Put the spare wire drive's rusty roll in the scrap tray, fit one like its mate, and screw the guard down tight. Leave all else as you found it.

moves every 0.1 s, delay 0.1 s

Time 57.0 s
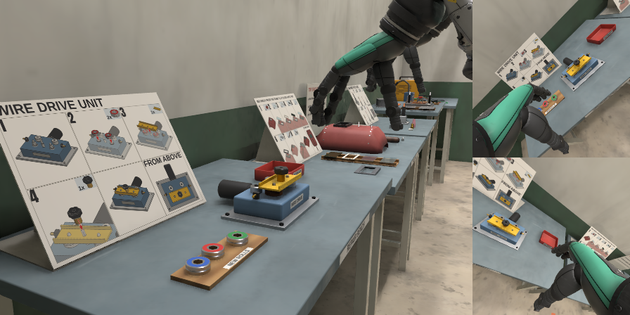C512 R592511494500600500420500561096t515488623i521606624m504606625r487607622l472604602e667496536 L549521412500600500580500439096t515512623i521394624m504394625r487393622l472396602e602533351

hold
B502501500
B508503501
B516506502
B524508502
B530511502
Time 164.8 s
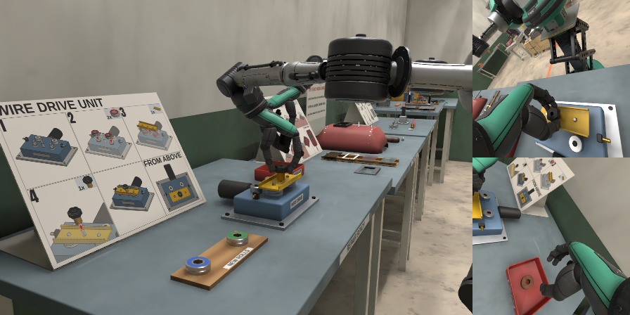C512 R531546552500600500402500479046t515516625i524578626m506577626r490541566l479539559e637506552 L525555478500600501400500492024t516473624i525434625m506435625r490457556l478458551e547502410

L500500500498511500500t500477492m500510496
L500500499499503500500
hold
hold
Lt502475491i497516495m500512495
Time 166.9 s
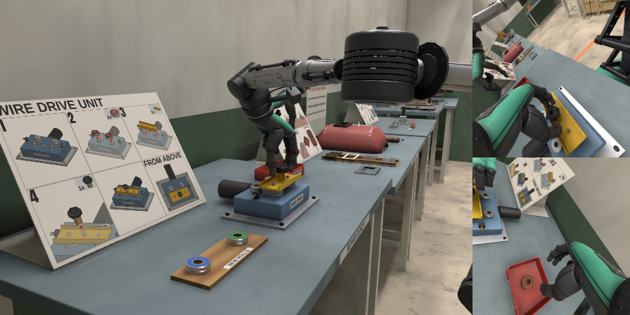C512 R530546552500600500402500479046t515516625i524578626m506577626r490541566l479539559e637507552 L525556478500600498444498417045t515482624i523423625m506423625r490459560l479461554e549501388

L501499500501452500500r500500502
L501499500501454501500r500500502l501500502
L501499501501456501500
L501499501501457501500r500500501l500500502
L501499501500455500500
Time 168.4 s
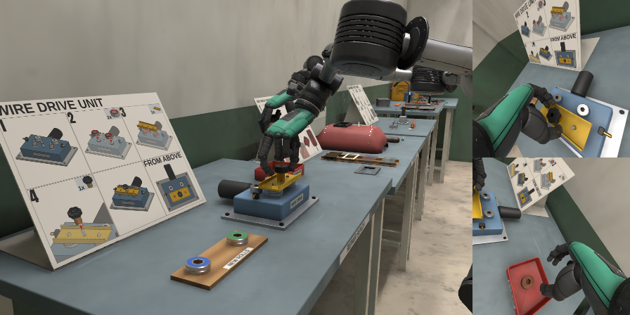C512 R530546551499600500402499479046t515516625i524578626m506577626r490541566l479539559e637507552 L525555478500600502583499555045t515483624i524423625m506423625r490459566l479461559e548490408

L501496501499464500500e507486530
L503502498499479499500e504495519
L500497500500492500500
hold
hold
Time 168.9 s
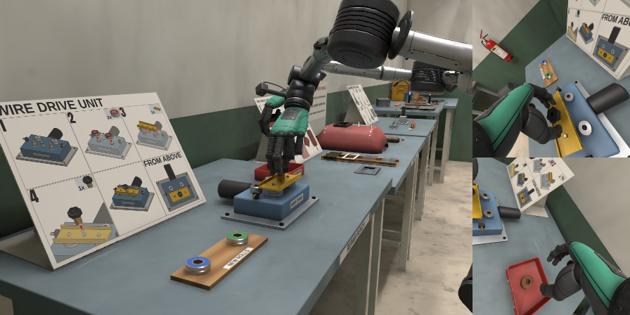C512 R530546552500600500402500479046t515516625i524578626m506577626r490541566l479539559e637506551 L525555478500600500543500590045t515483624i524423625m506423625r490459566l479461559e550486420

hold
hold
L501499500
L501498500
hold
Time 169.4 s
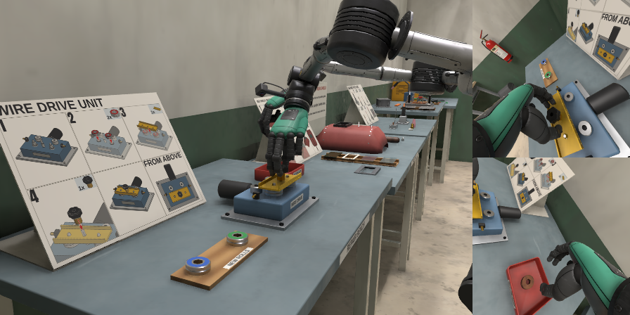C512 R530546552500600500402500479046t515516625i524578626m506577626r490541566l479539559e637506551 L525555478500600500543500590045t515483624i524423625m506423625r490459566l479461559e550487420

hold
hold
L501500500500501500500t500497500i500504500m500504500
L501500500500503500500t500491500i500510500m500509500
L500499500500506500500t500489500i500512500m500512500
L500499500500511500500t500490500i500506500m500505500
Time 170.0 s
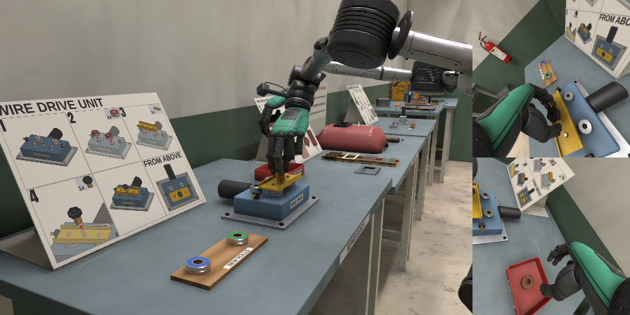C512 R530546552500600500402500479046t515516625i524578626m506577626r490541566l479539559e637506552 L525555478500600500546500589033t515478624i524430626m506430625r490459566l479461559e550486420

L500500500500521500500t500503500i500501500m500505500
L500500500500531500500t501485496i499510497m500507497r500500499l500500499e500491480
L500500500500544500500t503467487i498519493m500516493r500500497l501500497
L500499500500553500500t505454477i497525490m499521489
L500499500501557500500i496523491m499520490r500500497l501499497e501500449
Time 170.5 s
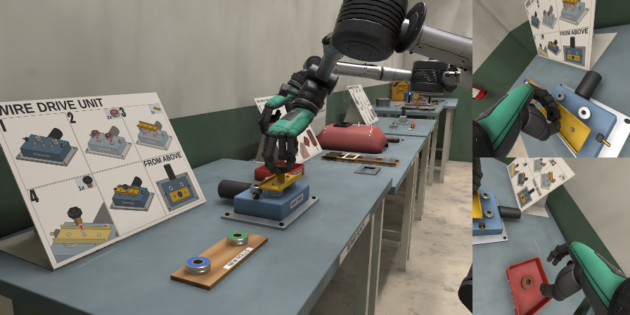C512 R530546552500600500402500479046t515516625i524578626m506577626r490541566l479539559e637506552 L525555478501600500580500560025t516474624i524434625m506435625r490459564l479461558e550484412

L500499500501558500500t505455477i495524490m499522489r500500497l501500498e504503446
Re499503500 L500499500501558500500t505458479i496523491m501520490l500500498e507509445
L500499499500557500500t503463484i498521493m502517493r500500497l500500498e509515448
L500499499501554500500t501467487i499519494m503514494l500500498e510517456
L501499500501551500500t501471489i498517495m500513495r500499497l500499498
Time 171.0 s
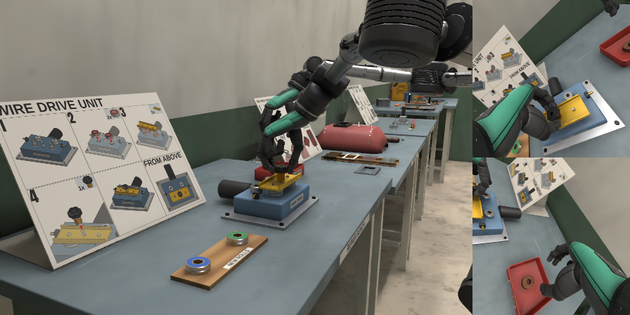C512 R530547551500600500402500479046t515516625i524578626m506577626r490541566l479539559e637508552 L525555478500600499588499452023t517473624i524434625m505435625r491460559l479461554e552487385

L501499500501547500500t500475491i498515495m501511495l500499498
L501499500501544500500t500478493i498513496m501510496
L500499500500542500500t500482495i498511497m501509497r499499499l500499499
Re500500499 L500499500500542500500t501483495m501509497r499499499e495517503
L500499500500543500500i498510497m500508497l500499499e493523508
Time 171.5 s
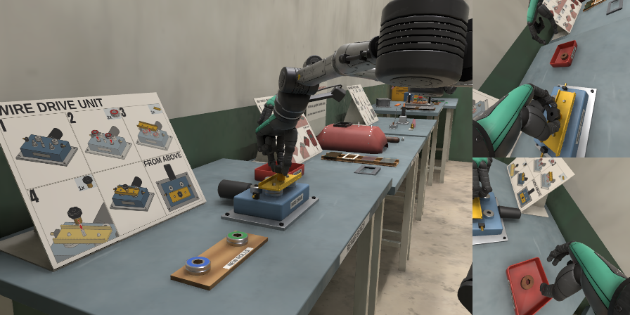C512 R530546552500600500402500479046t515516625i524578626m506577626r490541566l479539559e637507552 L525555478500600500532500405024t515474624i524435625m506434625r490459557l479459552e555494375

L500500499500545499500t501481495i498510497m500509497r500499499e490517518
L501500499500550500500t502476492i497513496m500511495e488509528
L501500500500555500500t503471490i497516495m500514494e486506540
L500500500500558500500t503471489e486506549
L500500500500559500500t503470489i497517494e489504555
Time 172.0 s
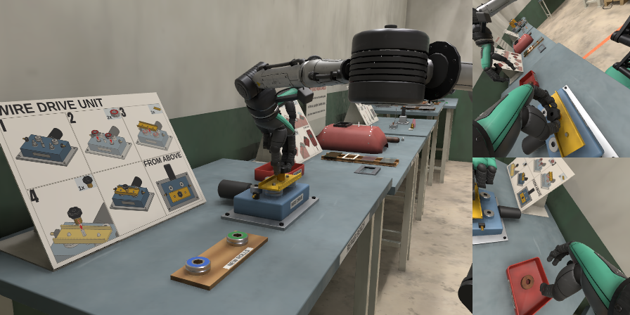C512 R530546552500600500402500479046t515516625i524578626m506577626r490541566l479539559e637507552 L525555478500600500441500420024t515473624i524435625m506435625r490457556l478458551e549501386

L500500500500559500500t503471489e494502559
L501499500499556500500e499500557
L501499500499544500500t502474491i498515495m499513495e502499545
L501499500499531501500t502475491m499512495
L500499499499516501500t501476492i498513496m500510496
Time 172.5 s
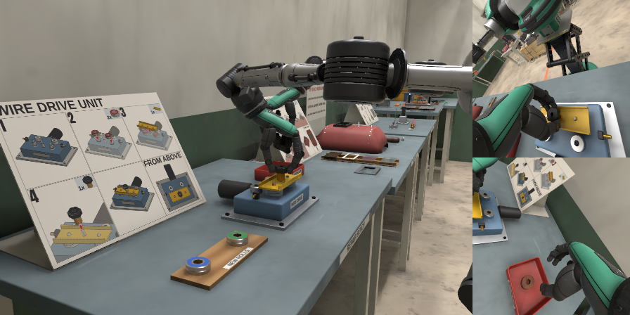C512 R530547552500600500402500479046t515516625i524578626m506577626r490541566l479539559e637507552 L525555478501600501400501499024t516474624i524435625m506435625r490457556l478458551e547502413

L500499499499506501500t501478493i498512496
Lt501479494m500509497
Li498511497
Lt501480494m500508497
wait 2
Lt501477493i497513496m500510496
Lt501475491i497514495m500511495
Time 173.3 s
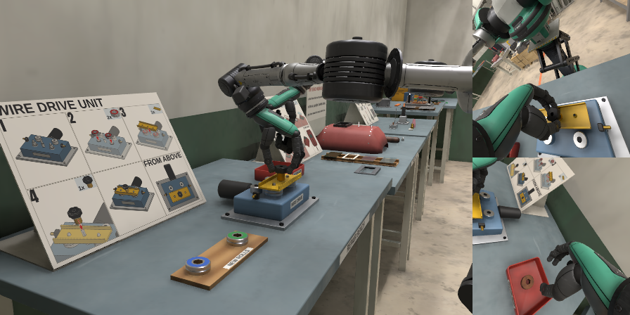C512 R530546552500600500402500479046t515516625i524578626m506577626r490541566l479539559e637507552 L525555478500600500400500508024t515474624i524435625m506435625r490457556l478458551e547502417

L500499499
hold
Lt502474491m500512495
Lt501487497i499507498m500506498
L500499499500499500500t500501500i500501500m500501500
L500499499500494500500t500501500i500499500m500499500
L500500499500487500500t500501500i500498500m500499500
L499500499500473500500t500501500i500498500m500498500
L500500499500457501500t501503500i500497500m500497500e498498458
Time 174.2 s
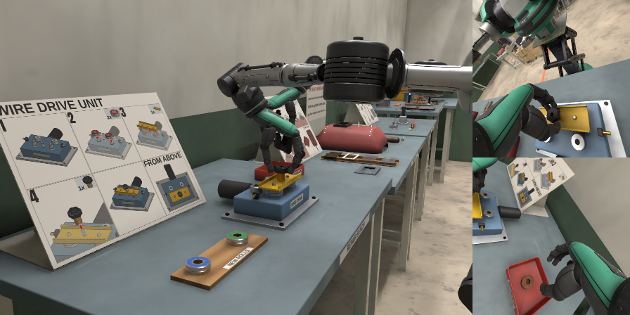C512 R530546552500600500402500479046t515516625i524578626m506577626r490541566l479539559e637507552 L525555478500600500400500495029t514476624i524432626m506432626r490457556l478458551e547502414

L500499500501447501500t501509500i499490500m500490500r500502503l500501501e501496446
L500499500501443500500t500507500i500491500m500490499r500502506l500502505e506497442
L500499500501442500500t500504500i500495499m500494499r500502506l500501504e510497445
L501499499501443500500i500499500m500499500r500500503l500500504e514495448
L501498500502446500500r500500502l501501504e515494456
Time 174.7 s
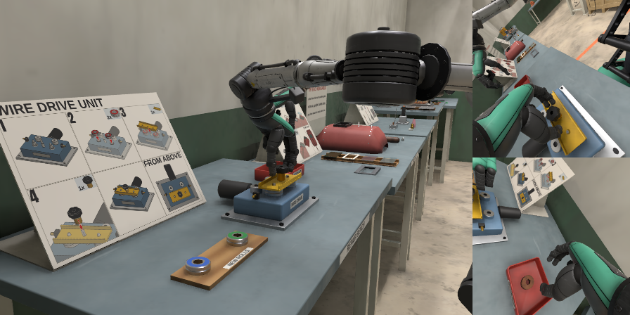C512 R530546552500600500402500479046t515516625i524578626m506577626r490541566l479539559e637508552 L525555478500600498448498415046t515483624i524423625m506422625r490460562l478460555e548501390

L501499500502450500500r500500502l501501504e513494467
L501499501501453500500m500501500r500500502e511493476
L501499501501455500500r500500502e508493485
L501498501500456501500r500500502
L501500500500456501500
